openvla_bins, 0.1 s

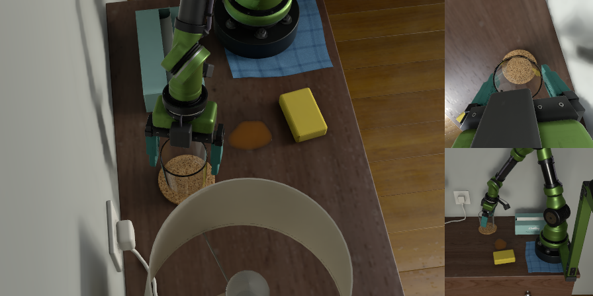R -63 21 1120, -5 69 72, -99 -13 6, 94. Camera 1060, 1 -48 -88

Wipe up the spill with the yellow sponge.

129 114 122 128 128 128 255
